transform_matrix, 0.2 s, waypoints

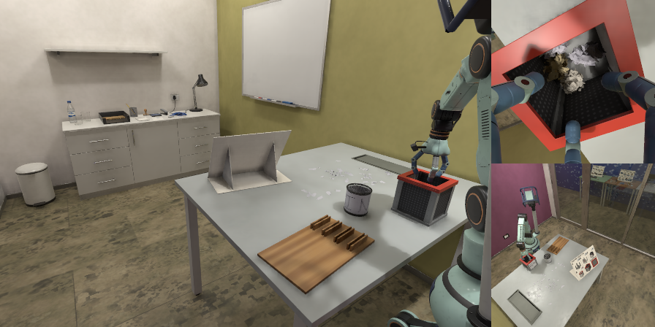R 242 -289 175, 0 0 -100, 54 -84 0, 67, tips 0 -42 146, 36 20 146, -36 21 146. Base. Camera -164 864 594, 77 -53 -36, -56 -83 1
matrix: 0.843 0.538 0.001 0.242 0.538 -0.843 0.002 -0.289 0.002 -0.001 -1.000 0.175; gripper: 0.067; thumb: 0.000 -0.042 0.146; index: 0.036 0.020 0.146; middle: -0.036 0.021 0.146
base: 0.000 0.000 0.000

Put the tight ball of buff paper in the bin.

matrix: 0.843 0.538 0.001 0.242 0.538 -0.843 0.002 -0.289 0.002 -0.001 -1.000 0.185; gripper: 0.094; thumb: 0.000 -0.060 0.146; index: 0.052 0.029 0.146; middle: -0.052 0.030 0.146
